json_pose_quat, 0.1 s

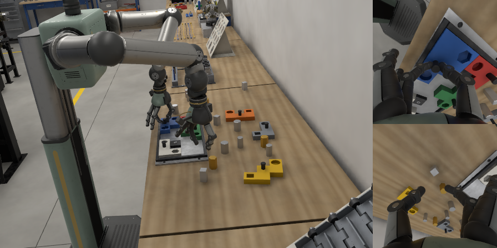R 534 -348 153, 0 0 -100, -72 69 0, 40, tips 0 -30 145, 23 102 129, 0 28 146, -23 99 133. L 345 97 49, 1 2 -100, 83 56 2, 8, tips 0 15 144, 23 -78 145, 0 -11 146, -23 -77 145. Base. Camera 591 -1497 772, -8 90 -42, 99 5 -9
{"right": {"position": [0.534, -0.348, 0.153], "rotation": [0.001, -0.391, 0.920, 0.002], "gripper": 0.040, "thumb": [0.000, -0.030, 0.145], "index": [0.023, 0.102, 0.129], "middle": [0.000, 0.028, 0.146], "ring": [-0.023, 0.099, 0.133]}, "left": {"position": [0.345, 0.097, 0.049], "rotation": [0.001, -0.471, -0.882, -0.012], "gripper": 0.008, "thumb": [0.000, 0.015, 0.144], "index": [0.023, -0.078, 0.145], "middle": [0.000, -0.011, 0.146], "ring": [-0.023, -0.077, 0.145]}, "base": [0.000, 0.000, 0.000]}

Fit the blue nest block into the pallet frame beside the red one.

{"right": {"position": [0.534, -0.348, 0.154], "thumb": [0.000, -0.029, 0.144], "index": [0.023, 0.102, 0.130], "ring": [-0.023, 0.103, 0.129]}, "left": {"position": [0.344, 0.097, 0.047], "rotation": [0.000, -0.471, -0.882, -0.013], "gripper": 0.000, "thumb": [0.000, -0.006, 0.133], "index": [0.023, -0.079, 0.145], "middle": [0.000, 0.020, 0.127], "ring": [-0.023, -0.078, 0.145]}}
